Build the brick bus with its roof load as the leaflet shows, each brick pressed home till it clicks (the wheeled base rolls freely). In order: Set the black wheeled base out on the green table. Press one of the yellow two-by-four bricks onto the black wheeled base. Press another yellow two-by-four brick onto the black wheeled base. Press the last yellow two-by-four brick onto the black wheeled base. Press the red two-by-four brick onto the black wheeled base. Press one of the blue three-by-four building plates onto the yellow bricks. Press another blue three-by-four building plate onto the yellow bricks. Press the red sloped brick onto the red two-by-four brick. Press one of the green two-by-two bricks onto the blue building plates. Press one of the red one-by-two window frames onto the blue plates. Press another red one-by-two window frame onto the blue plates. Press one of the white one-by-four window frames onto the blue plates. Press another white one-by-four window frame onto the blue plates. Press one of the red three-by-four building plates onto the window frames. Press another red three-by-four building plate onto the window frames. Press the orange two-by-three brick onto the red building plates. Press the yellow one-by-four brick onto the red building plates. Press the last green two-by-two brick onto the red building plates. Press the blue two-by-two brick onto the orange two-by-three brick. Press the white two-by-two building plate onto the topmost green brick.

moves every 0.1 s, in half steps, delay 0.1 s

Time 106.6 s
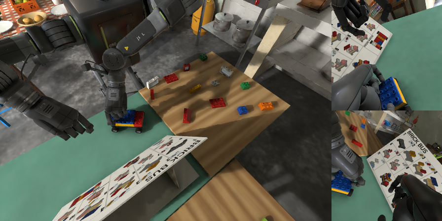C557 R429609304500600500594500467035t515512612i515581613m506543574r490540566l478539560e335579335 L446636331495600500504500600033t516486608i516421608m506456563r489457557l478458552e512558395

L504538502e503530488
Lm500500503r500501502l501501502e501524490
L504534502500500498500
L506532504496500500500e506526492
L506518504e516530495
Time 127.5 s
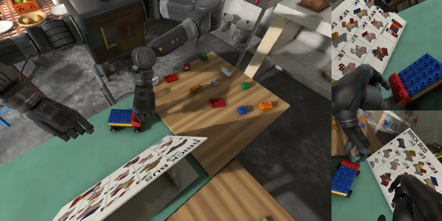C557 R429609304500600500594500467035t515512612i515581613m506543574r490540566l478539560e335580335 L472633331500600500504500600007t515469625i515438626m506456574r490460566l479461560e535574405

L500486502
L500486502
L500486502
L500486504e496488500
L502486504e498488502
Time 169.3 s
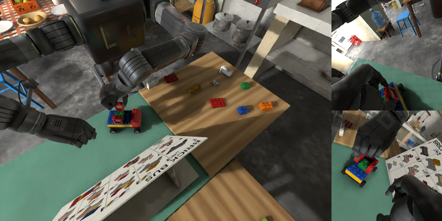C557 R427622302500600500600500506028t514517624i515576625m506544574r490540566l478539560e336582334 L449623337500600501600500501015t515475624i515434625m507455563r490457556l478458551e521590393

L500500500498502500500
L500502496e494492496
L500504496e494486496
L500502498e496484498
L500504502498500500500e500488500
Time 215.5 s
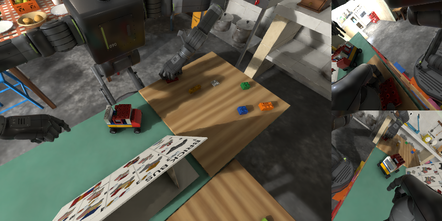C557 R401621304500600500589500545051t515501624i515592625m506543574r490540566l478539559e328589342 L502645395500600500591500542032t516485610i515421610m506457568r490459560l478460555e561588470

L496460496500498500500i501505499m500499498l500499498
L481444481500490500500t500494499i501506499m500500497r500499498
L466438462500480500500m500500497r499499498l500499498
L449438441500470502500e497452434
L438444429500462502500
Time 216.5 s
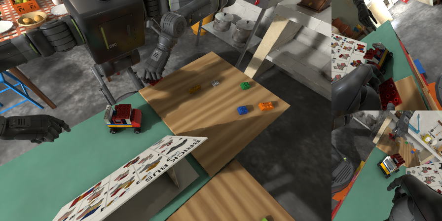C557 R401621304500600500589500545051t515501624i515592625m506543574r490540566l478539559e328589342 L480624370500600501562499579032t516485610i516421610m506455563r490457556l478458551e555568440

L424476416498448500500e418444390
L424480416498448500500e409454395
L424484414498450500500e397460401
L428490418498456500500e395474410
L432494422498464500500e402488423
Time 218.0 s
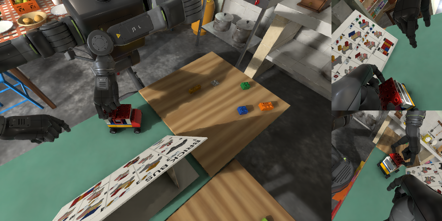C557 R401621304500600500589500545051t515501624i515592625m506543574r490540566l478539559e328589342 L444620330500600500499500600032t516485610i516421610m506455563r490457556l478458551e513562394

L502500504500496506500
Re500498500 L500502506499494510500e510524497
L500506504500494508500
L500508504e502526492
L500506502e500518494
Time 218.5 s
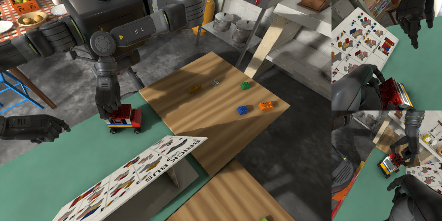C557 R401621304500600500589500545051t515501624i515592625m506543574r490540566l478539559e328589342 L444622330495600500496500600032t516485610i516421610m506455563r490457556l478458551e515566393

L500506502e502516496
L500506502e498504498
L500510504e498504498
L500516504502500500500
L500524504504502500500
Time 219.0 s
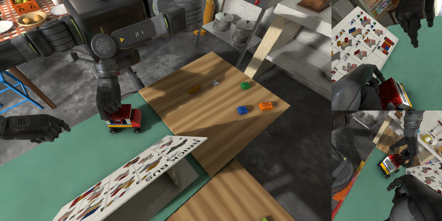C557 R401621304500600500589500545051t515501624i515592625m506543574r490540566l478539559e328588342 L444623330495600500496500600032t516485610i516421609m506455563r490457556l478458551e516568393

L502530504506502500500
L502536502508500498500t499496500i500505500e497530490
Li500504500m500501501r500501502l501501501e497530490
L502534504504500498500i500504501m500501502l501501502
L504534504498500500500e504524496
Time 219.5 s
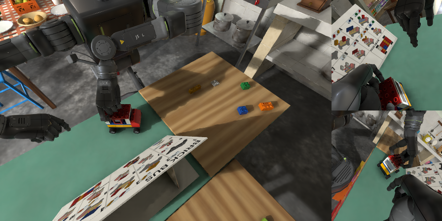C557 R401621305500600500589500545051t515501624i515592625m506543574r490540566l478539559e328589342 L443624330495600502496498600033t516486608i516420607m506456564r490458557l478459552e515571392

L504530504496500500500m500500502r500501502e510528499
L506518504
L504508502500500498500
L504504502
hold
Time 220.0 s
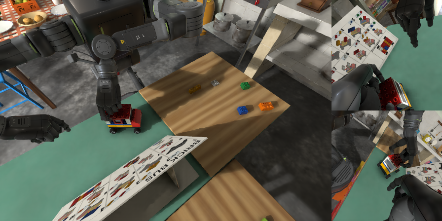C557 R401622304500600500589500545051t515501624i515592625m506543574r490540566l478539559e328589342 L443623330495600500496500600033t515486608i515420609m506456566r490459559l478459553e516572392

hold
hold
hold
hold
hold
L500500504
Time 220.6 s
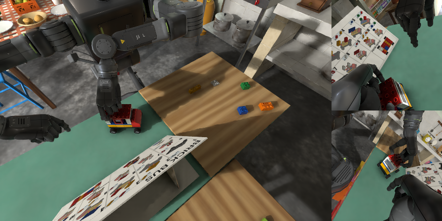C557 R401621304500600500589500545051t515501624i515592625m506543574r490540566l478539559e328588342 L444623330495600499496500600032t515485609i515420609m506456566r490459559l478459553e516572392

L502494504
L502494504500500506500
L502496502499500512500
Lt501495499i501505499
L502498502500500504500t501494498i501506498r500499499
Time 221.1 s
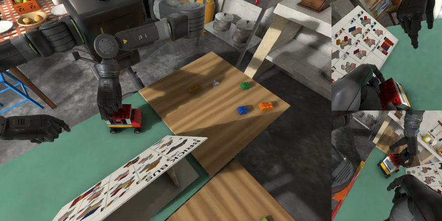C557 R401621304500600500589500545051t515501624i515592625m506543574r490540566l478539559e328588342 L444623330490599500496500600032t515485609i515421610m506456566r490459559l478459553e518574393

L500500504t501493498i501507498m500500499r500499498l500500499
hold
L500502502m500499497r500499498l500499498
L500502502
L500504502
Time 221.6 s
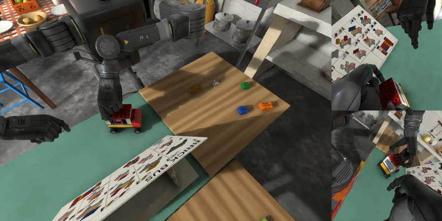C557 R401621304500600500589500545051t515501624i515592625m506543574r490540566l478539559e328588342 L443623330489599500496500600032t516486609i516421609m506455564r490457557l478459552e519574393

L502506502
L502514504502500500500
L502522502506500500500
L502530502
L502536502506500500500
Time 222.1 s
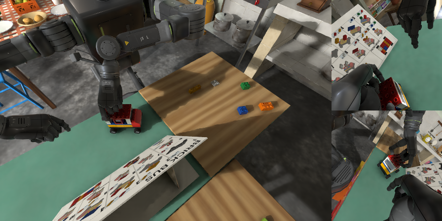C557 R401621305500600500589500545051t515501624i515592625m506543574r490540566l478539559e328588342 L443624330489599501496499600033t516486607i516420607m506455563r490457556l478458551e518575392

L502536502506500498500
hold
L504534502500500498500t499496501i500505501
L506532502496500500500i500505502m500501502r500501501l501501501
L506520502
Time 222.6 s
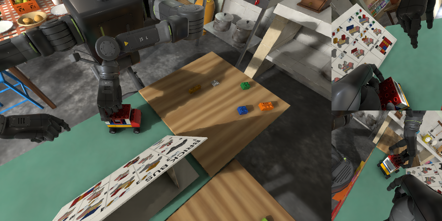C557 R401621305500600500589500545051t515501624i515592625m506543574r490540566l478539559e328588342 L443624330489599500496499600033t516485607i516420607m506455563r490457557l478458551e518575392

L506510502m500501503r500501502l501501502
L502500502
L502500504
hold
hold
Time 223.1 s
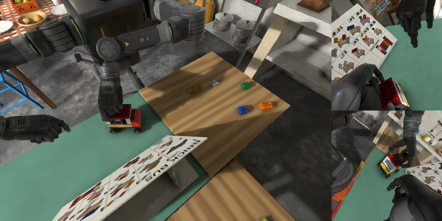C557 R401621304500600500589500545051t515501624i515592625m506543574r490540566l478539559e328589342 L443624330489599500496499600032t516486609i515421609m506456566r490458559l479459553e519576392

hold
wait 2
L500500504t500498500i500502500
L502496504t500501500i500501500
Lt500501502i500499502
L500496502t500502502i500498503
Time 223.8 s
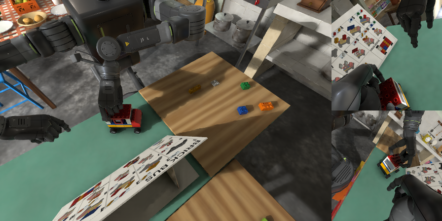C557 R401621304500600500589500545051t515501624i515592625m506543574r490540566l478539559e328588342 L444624330489599500496499600032t515486609i515420609m506456566r490458559l479459553e519575393

L500494502t500502503
L500492502
L502484504
L500474504i500500501m500500504r500501503l500501502e494478502
L500468502m500500506r500502503l500501504e494478502
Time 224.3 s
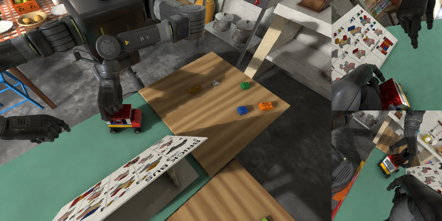C557 R401621304500600500589500545051t515501624i515592625m506543574r490540566l478539559e328588342 L444623330489599501496499600036t515488612i515418612m506456566r490458559l479459553e519575393

L500470502m500500506r500502504
L502480502m500500504r500501503l500500503
hold
Lr500500502l500500502
L500498504m500500501r500500502
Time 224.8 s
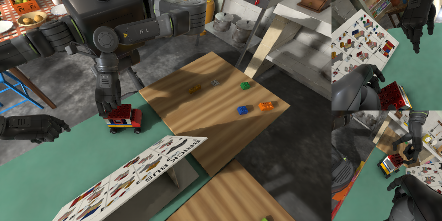C557 R401621304500600500589500545051t515501624i515592625m506543574r490540566l478539559e328589342 L444617330489599500496499600036t516488612i515418613m506456573r490460564l478460558e518571393

hold
Lr500499501
hold
L500498504
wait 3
Lt500501500i500499501m500500501
Lt500505506i501493507m499499512
Lt501513511i503485512m498486535
Lt500519511i506480510m499463547
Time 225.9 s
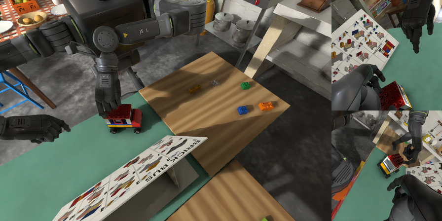C557 R401621304500600500589500545051t515501624i515592625m506543574r490540566l478539559e328589342 L444617330489599501496499600041t516491615i516413618m506456581r490460566l478460559e518571393

Lt500518505i506487505m501443538
Li505496501m502456517
Lt499505499i503498499m501473502
Lm500488499
Li501497499
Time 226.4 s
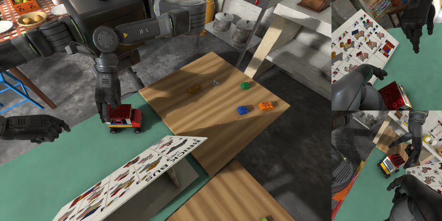C557 R401621304500600500589500545051t515501624i515592625m506543574r490540566l478539559e328589342 L444617330489599501496499600096t515512623i523398626m506397625r490460566l478460559e518571393

hold
L514496505t500495501i501503500m500508500
L536496508498498500500t500490501i500511500m500512500
L565496511498492498500t500486501i500511500m500512500
L591496515500484498500t500487500m500511500
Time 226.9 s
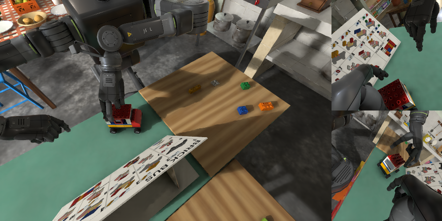C557 R401621304500600500589500545051t515501624i515592625m506543574r490540566l478539559e328589342 L450617331490599499494500600081t515502624i523407626m506405625r490460566l478460559e524571396

L611496516500476498500t500495500i500501499m500505500e562494549
L625496519500470498500t500499500m501500500e561492555
L629496519500464498500t500494500i500505500m500502499e557494557
L631500519502460498500t500498500i500503500m500502500e553500557
L631502519502458498500t500497500m500502500e545500554
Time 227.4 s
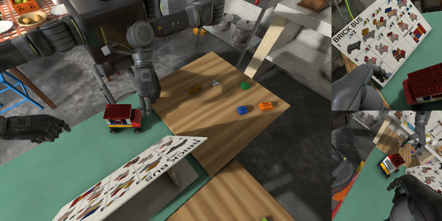C557 R401621304500600500589500545051t515501624i515592625m506543574r490540566l478539559e328589342 L482617335491600497466500594067t515493624i524411625m506411625r490460566l478460559e540571411

L631502519502458496500t500501500i500501500e541504552
L631504519500456496500e535502550
L631506519502454496500e530502546
L631504519502452496500e524504539
L631508519502450496500e520504535
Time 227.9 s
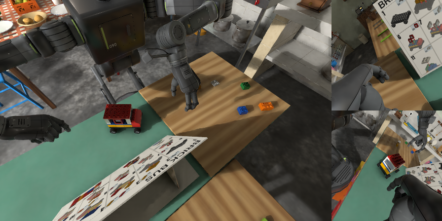C557 R401621304500600500589500545051t515501624i515592625m506543574r490540566l478539559e328588342 L517618339495600496432500573067t515494624i523412625m506412625r490460566l478460559e549572424

L631510519502450496500e517506529
L633508519502452496500e515506527
L631512519502452498500e511510519
L631512519502452498500e507510512
L629514519502454498500e504510504
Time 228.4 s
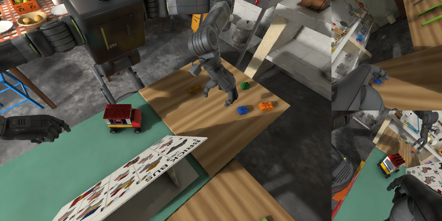C557 R401621304500600500589500545051t515501624i515592625m506543574r490540566l478539559e328589342 L547621342498600496409500541067t515494624i523412625m506412625r490460566l478460559e552573430

L629516519502458498500e502512498
L631520519502460498500e500516492
L631522517502462498500e497520486
L623524516502466498500e493522476
L615526516502470498500e488520467
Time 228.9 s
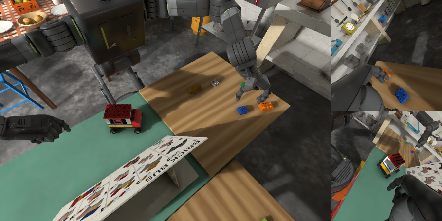C557 R401621304500600500589500545051t515501624i515592625m506543574r490540566l478539559e328589342 L582627347499600499400499505067t515494624i523412625m506412625r490460566l478460559e553577429

L601526515502478498500
L585526512500486498500
L564526509
L546520504498498498500
L528512501
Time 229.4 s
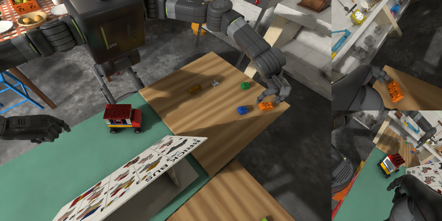C557 R401621304500600500589500545051t515501624i515592625m506543574r490540566l478539559e327589342 L605634350500600500401500490067t515494624i523412625m506412625r490460566l478460559e549584421

L512506503
hold
hold
L500512502
L500526504
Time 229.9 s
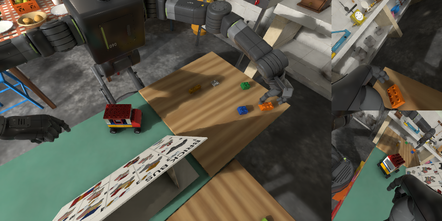C557 R401621304500600500589500545051t515501624i515592625m506543574r490540566l478539559e327588342 L607636350500600499401500490067t515494624i523412625m506412625r490460566l478460559e549585420

L500530504
L500524504
L500514502500500500500
hold
hold
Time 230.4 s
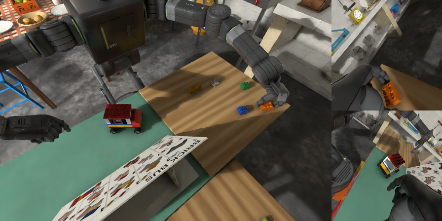C557 R401621304500600500589500545051t515501624i515592625m506543574r490540566l478539559e327589342 L607642350500600500400500490067t515494624i523412625m506412625r490460566l478460559e549588420

hold
Lt500495500i500506500m500506500
L500500502t500489500i500512500m500511500
Lt500488500i500513500m500512500
L500500504t500489500i500512500m500512500
Lt500490500i500510500m500511500
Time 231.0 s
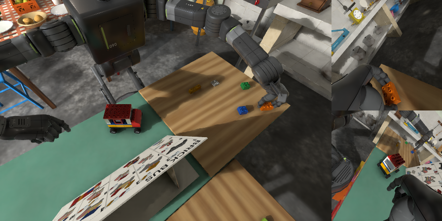C557 R401621304500600500589500545051t515501624i515592625m506543574r490540566l478539559e327589342 L607642350500600500400500490045t515484625i524424625m506424625r490460566l478460559e549588420

Lt500496499i500502499m500501499
Lt501483497i499506499m500505498r500500498l501500498
L500498502t503471492i498511497m499510495r500500497
L500492502t503470492i498514497m499513496l501500497
L498480502t503469491i499518496m499516495r500500497
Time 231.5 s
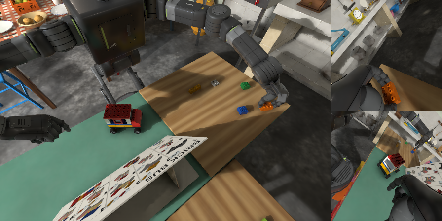C557 R401621304500600500589500545051t515501624i515592625m506543574r490540566l478539559e328589342 L607641350500600500400500490042t515481624i523425625m506424625r490460563l479460557e549588421

L496464502r500500497l500500498
L478454499500506500500i499518496l500500498
L452450496500516500500r500500497l500500498e513462527
L424452492500532500500e520460543
L400454489500546502500r499499497l500499498
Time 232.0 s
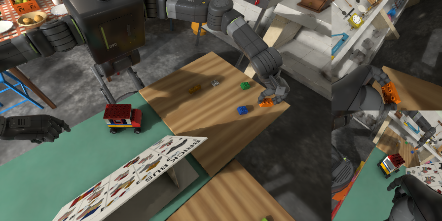C557 R401621304500600500589500545051t515501624i515592625m506543574r490540566l478539559e327588342 L600632348501600500400501498042t515482624i524425625m506425625r491460560l479460554e551583424

L387462486500558502500
L381468484500568502500
L379472484502574500500r500499499l500499498
L377474484500580502500e509486528
L377476482500582502500
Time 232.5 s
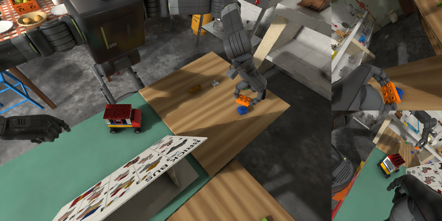C557 R401621304500600500589500545051t515501624i515592625m506543574r490540566l478539559e328588342 L570624344501600500415501552042t515482624i524425625m506425625r490459557l478459552e556577436

L377478484500586502500r500499499
L377480484500588502500
L379484484500590502500
L379484482500592502500e495508480
L379484482500590502500e491506472
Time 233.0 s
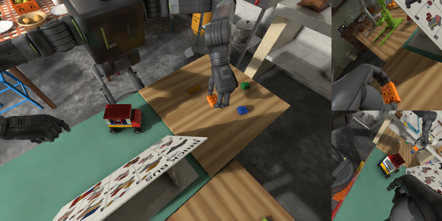C557 R401621304500600500589500545051t515501624i515592625m506543574r490540566l478539559e328589342 L535619339501600501484499599042t515482624i524425625m506425625r490458556l478458551e556577438

L379486482500590502500e486510457
L377488482500592502500e481518445
L377488482498590502500e472518430
L375488481498588502500
L375490481500584502500
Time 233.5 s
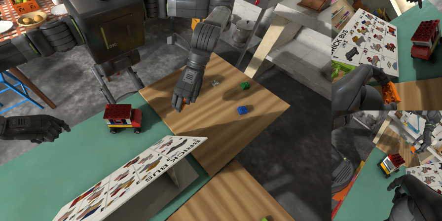C557 R401621304500600500589500545051t515501624i515592625m506543574r490540566l478539559e328589342 L506616335501600500553499585042t515482624i524425625m506425625r490458556l478458551e552579427

L377492482500582502500
L377492484500578502500
L375492483500574502500e415506407
L379496484500566502500e406500413
L383498484500558500500e400496425
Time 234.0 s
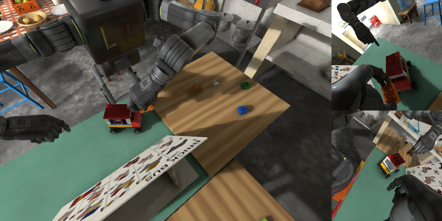C557 R401622304500600500589500545051t515501624i515592625m506543574r490540566l478539559e328589342 L471615329500600500597500525042t515482624i524425625m506425625r490458556l478458551e530583399

L394500488498544500500e407482437
L406500491498528500500e422468458
L430502492498514500500e441472473
L450502493e457490480
L470504498e475500487
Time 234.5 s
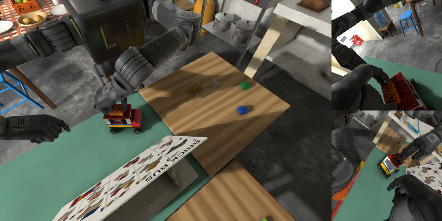C557 R401621304500600500589500545051t515501624i515592625m506543574r490540566l478539559e328588342 L449615326501600500600499501042t515482624i524425625m506425625r490458556l478458551e512578389

L488502501e488500493
hold
hold
hold
L504500502504500502500
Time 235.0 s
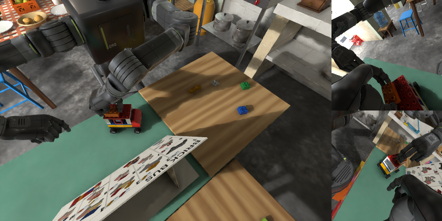C557 R401621304500600500589500545051t515501624i515592625m506543574r490540566l478539559e328589342 L447616326500600500600500501042t515482624i524425625m506425625r490458556l478458551e511578388

L506502502506500504500
L504504502506500502500
L502504502502500500500
L500504502
L500504504
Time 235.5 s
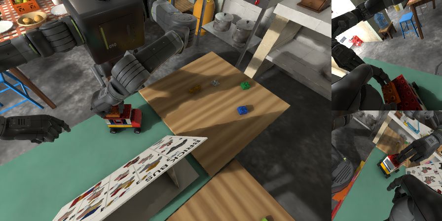C557 R401621304500600500589500545051t515501624i515592625m506543574r490540566l478539559e328589342 L448617326499600503600501501042t515482624i524425625m506425625r490458556l478458551e511580388

L500506504
L500508504
L502512502
L502516502
L502522502500500498500
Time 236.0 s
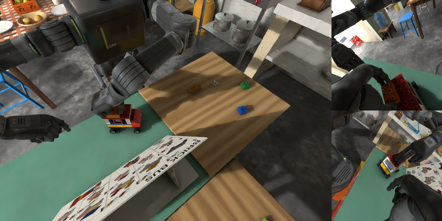C557 R401621304500600500589500545051t515501624i515592625m506543574r490540566l478539559e328588342 L448618326498600503600502501041t515482624i524426625m506425625r490458556l478458551e511581388

L502526502
L500522502
L502520502
L502510502
L504502502502500500500
